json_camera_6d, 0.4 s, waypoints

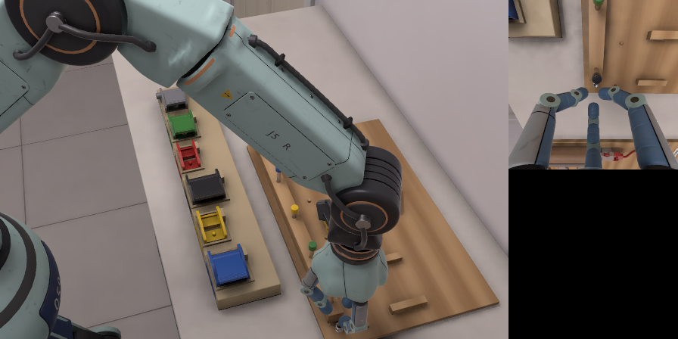R 120 194 810, -1 68 73, 97 17 -15, 19, tips 0 -18 147, 15 9 146, -15 9 146. Base. Camera 794, 0 -69 -73
{"arm": {"position": [0.120, 0.194, 0.810], "rotation": [0.226, -0.711, 0.666, 0.974, 0.169, -0.150], "gripper": 0.019, "thumb": [0.000, -0.018, 0.147], "index": [0.015, 0.009, 0.146], "middle": [-0.015, 0.009, 0.146]}, "base": [0.000, 0.000, 0.000]}

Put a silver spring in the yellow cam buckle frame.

{"arm": {"position": [0.126, 0.228, 0.845], "rotation": [0.199, -0.709, 0.676, 0.980, 0.147, -0.135], "gripper": 0.019, "thumb": [0.000, -0.018, 0.147], "index": [0.015, 0.009, 0.146], "middle": [-0.015, 0.009, 0.147]}, "base": [0.000, 0.000, 0.000]}
